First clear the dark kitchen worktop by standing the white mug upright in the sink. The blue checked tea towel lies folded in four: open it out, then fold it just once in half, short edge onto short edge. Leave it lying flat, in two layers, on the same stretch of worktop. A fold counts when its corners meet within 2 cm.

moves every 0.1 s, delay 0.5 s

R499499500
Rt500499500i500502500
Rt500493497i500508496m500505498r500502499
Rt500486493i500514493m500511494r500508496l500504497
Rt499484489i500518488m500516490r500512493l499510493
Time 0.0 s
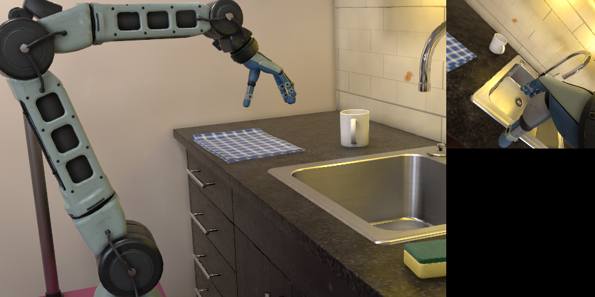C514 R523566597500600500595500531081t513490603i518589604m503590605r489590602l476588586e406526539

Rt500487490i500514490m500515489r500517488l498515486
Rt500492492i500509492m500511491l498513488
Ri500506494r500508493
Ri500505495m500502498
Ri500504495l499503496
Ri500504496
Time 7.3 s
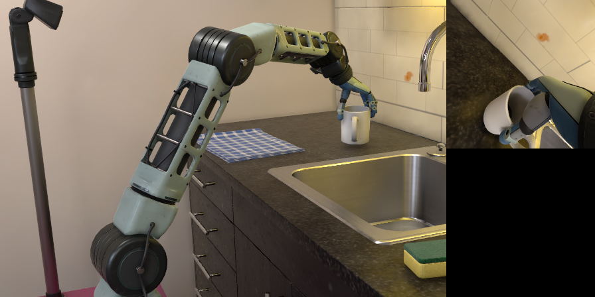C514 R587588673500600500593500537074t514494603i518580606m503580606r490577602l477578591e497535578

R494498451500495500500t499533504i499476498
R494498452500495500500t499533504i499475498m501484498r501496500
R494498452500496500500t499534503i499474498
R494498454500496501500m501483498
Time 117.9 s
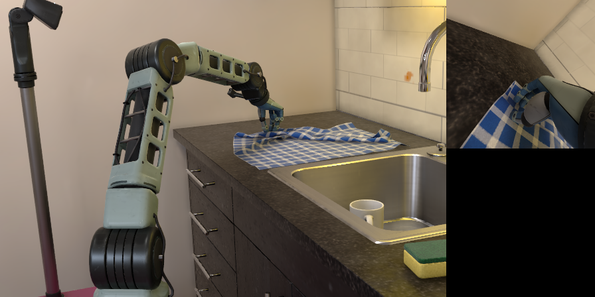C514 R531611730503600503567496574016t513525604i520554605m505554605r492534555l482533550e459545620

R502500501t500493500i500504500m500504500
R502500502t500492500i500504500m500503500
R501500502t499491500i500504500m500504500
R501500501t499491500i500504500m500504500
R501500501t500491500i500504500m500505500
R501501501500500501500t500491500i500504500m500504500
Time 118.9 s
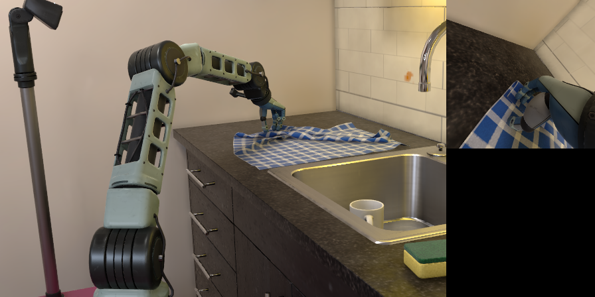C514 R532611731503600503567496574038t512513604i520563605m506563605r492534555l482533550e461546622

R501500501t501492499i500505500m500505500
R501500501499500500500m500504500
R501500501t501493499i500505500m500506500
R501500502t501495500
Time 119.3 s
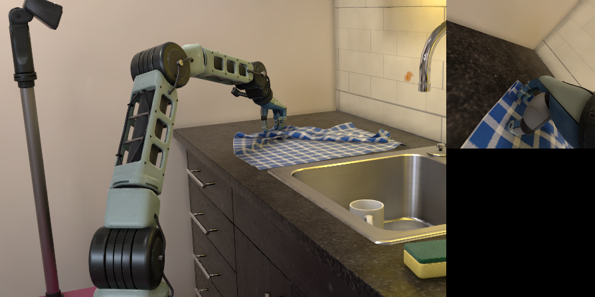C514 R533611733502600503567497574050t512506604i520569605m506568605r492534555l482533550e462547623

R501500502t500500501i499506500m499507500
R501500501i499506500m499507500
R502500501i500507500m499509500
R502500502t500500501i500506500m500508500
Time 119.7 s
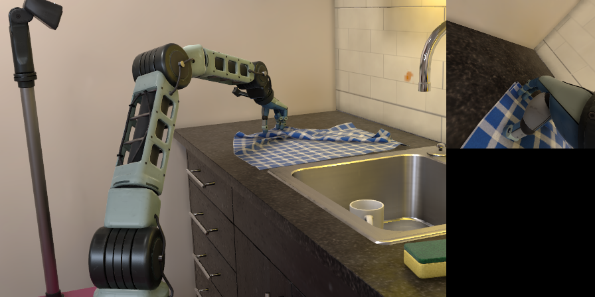C514 R534611733502600502567497574063t513498603i520574605m506573605r492534555l482533550e463548624

R502499502i500504500
R501494500t500501501
R500488499t500503501
R502479502t500508501i500496501m500496500r500500499
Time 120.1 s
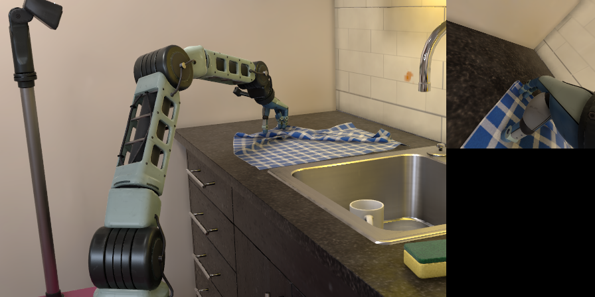C514 R535611734502600502567497574072t513496604i520581605m505580605r492534555l482533550e463549625

R504475504t500514502i500492502m500492501r500500498l500500498
R503482503t500499500i500499500m500498500r500500501l500499500
Rt500503500i500497500m500497500r500500499
Rt500492498i500502499m500501500r500500501l500500501
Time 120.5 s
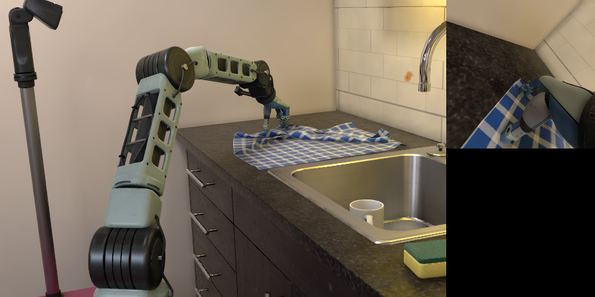C514 R535610735502600502567498574079t513495604i520586605m505587605r492534555l482533550e464550625

hold
R500499499500501500500t500498499i500499499m500496500
R502500503500502501500t500510500i500489500m500488500
R504501507499503501500t500512500i500489500
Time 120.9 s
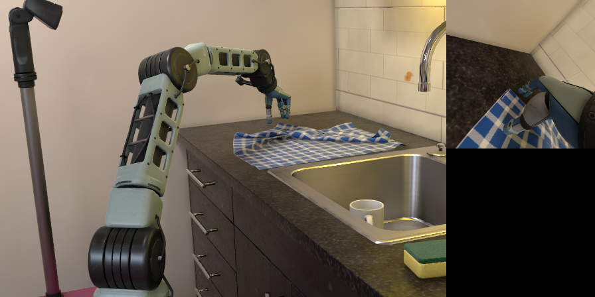C514 R537602737502600502567497574067t513502606i520582606m505582605r492534555l482533549e466551626

R506502509499503501500t500511500i500489500m501488500
R506501509499503501500t500510500i500489500m501488500
R506502509499503501500t500509500i500490500m500495500
R506502509499503501500t500503500i500495500m500495500
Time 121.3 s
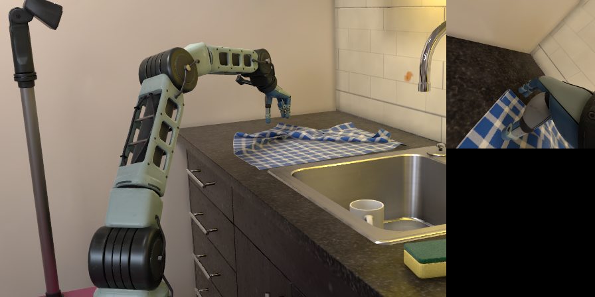C514 R537602737502600502567498574071t513498605i520581605m505581605r492534555l482533550e466551626

R506502509499504501500t500503500i500497500
R505502508499504501500t500502499i500498499m500497499
R502500504t501509498i500495499m500495498r500500498l500500499
R500500500t500501500i501500500m499500500r499500500l500500501
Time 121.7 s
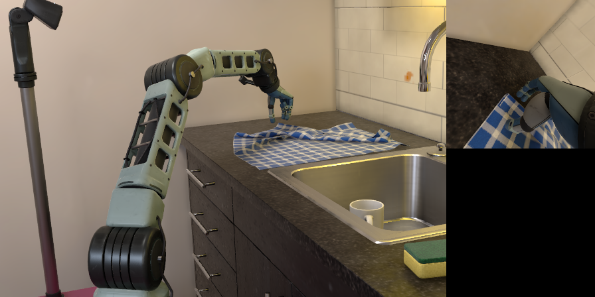C514 R540604741500600500571500570038t513513605i520565606m506563606r492534555l482533550e469558632

R500505499i500502501m500501501r500500501l500500501
R500510499r500500501
R499511499i500501500m500501500
R499508499500500500500
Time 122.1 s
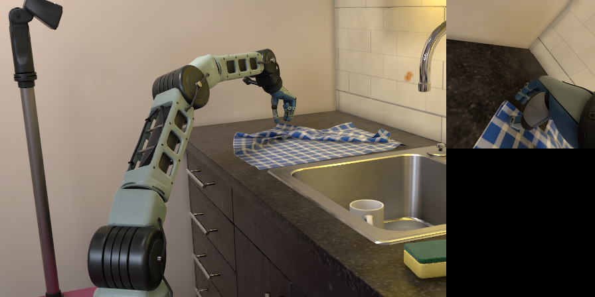C514 R542605745498600498574503567031t513517605i520560605m506561605r492534555l482533550e472564636

R499504499
hold
hold
R500499499t500504500i500496500m500496500
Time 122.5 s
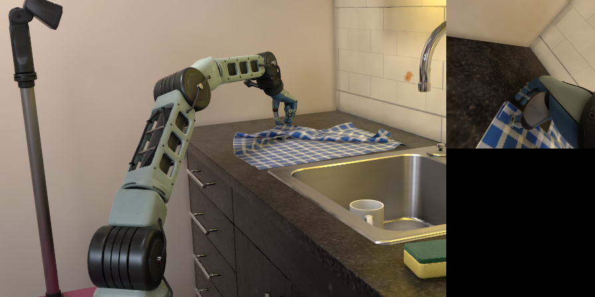C514 R543608745498600498575503566029t513519605i520561606m505560605r492534556l482533550e472565637

R501499500t500505500i500495500m500495500
R501499501t500505500i500495500m500495500
Rt500505500i500495500m500495500
R501499500t500505500i500495500m500495500
R502499500t500505500i500495500m500495500
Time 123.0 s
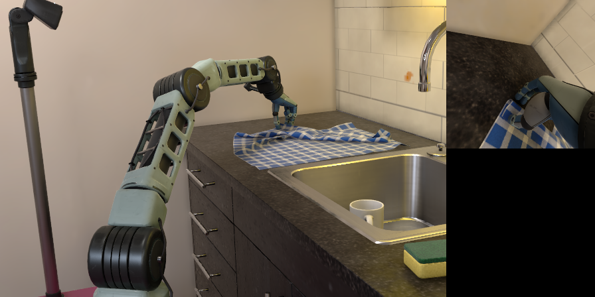C514 R543611745498600498575503566029t513519605i520560605m505560605r492534556l482533550e472565637

R501499500t500506500i500494500m500495500
R501499501t500506500i500494500m500495500
R501499501t500507500i500494500m500495500
R501499500t501508499i500493500m500495500
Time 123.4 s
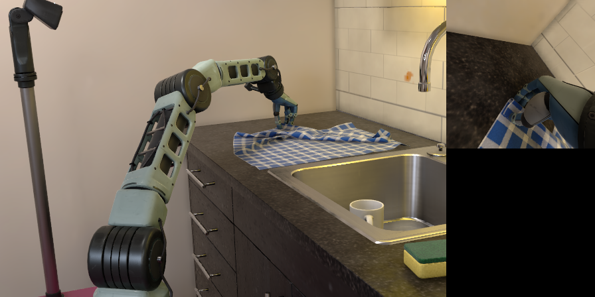C514 R543611746498600498575503566017t512523605i520553605m505553605r492534556l482533550e473566638

R501500500t501509499i499493499m500494500
R501500501t500509499i499493498m500494499
Rt500505499i499494498m500493499
Rt501508497m500496498
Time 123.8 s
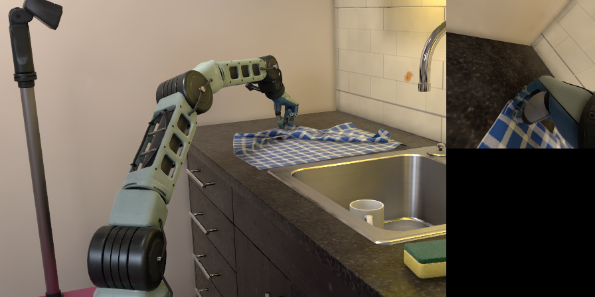C514 R544610747498600498575503566007t512527606i520547606m505547606r492534556l482533550e474567638

Rt502513496i498494498m499494497r500500499l500500499
Rt502518494i497493497m499493496r500500497l501500498
Rt502518494i497493497m499492496
Rl501500498
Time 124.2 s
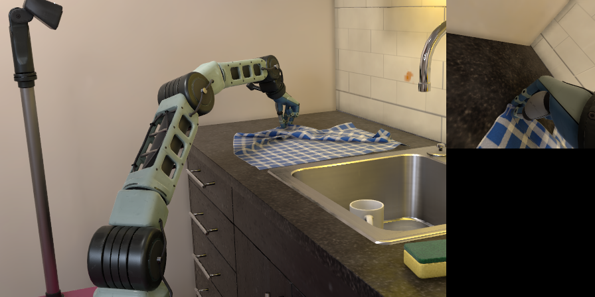C514 R545610747498600498575503566000t512530606i521542606m505544606r492534556l482533550e474568639

Rr500500498l501500498
Rr500500498
Rr500500498l500500498
Rr500500498l500500498
Rr500500498
Rr500500498l500500498
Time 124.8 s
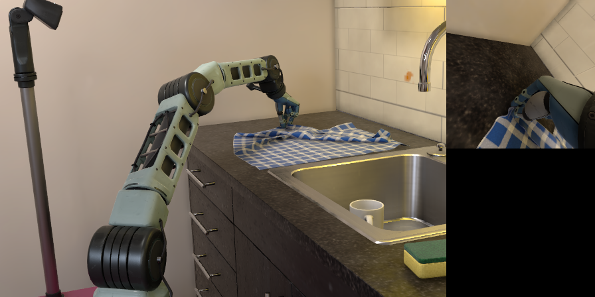C514 R545610747498600498575503566000t511532605i521541605m505543606r492534552l483533547e475568639

Rr500501498
Rl500501499
Rl500501499
Rr500501499
R499499498l500501499
R499492496
R498483494r499501499
R497477493
R497477493
R498483494r500501500
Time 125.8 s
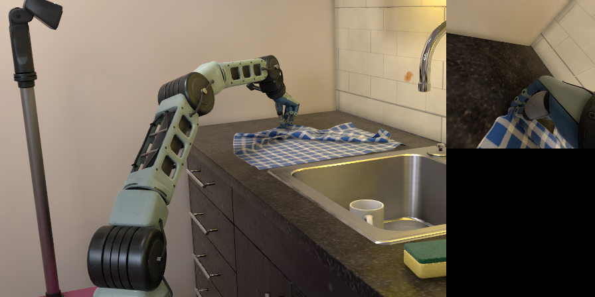C514 R545610747498600498575503566000t511532605i521541605m505543606r492534548l482534543e475568639

hold
hold
hold
hold
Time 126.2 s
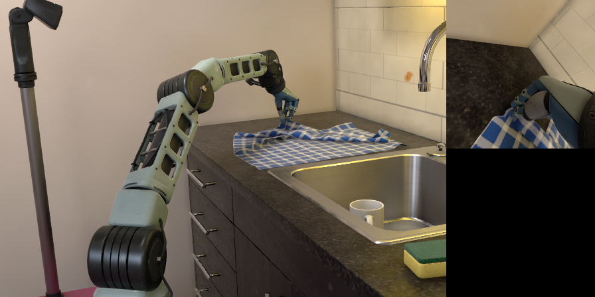C514 R544604745498600498575503566000t511532605i520540605m505543606r491536547l482535543e474565636

hold
R500482483498494501500
R501466467497489501500e500472475
R501458459497487501500
R499463461496487501500
R498464459496487501500
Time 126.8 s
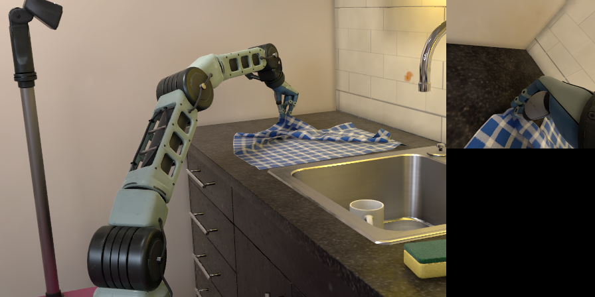C514 R544601744498600498575503566000t511532605i520540605m505543606r491536547l482535543e474564636

R495466458496487502500
R492468455496487502500
R490472453496487501500
R487477453496487501500
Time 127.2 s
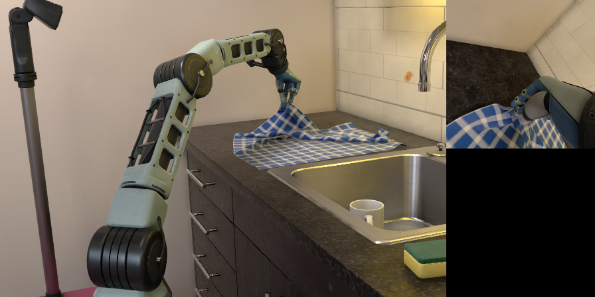C514 R544586729498600492561508579000t512532605i520540605m505543606r491536547l482535543e475551623

R486480452496487501500
R487484450496487501500
R488489449496487502500
R490494447496487502500
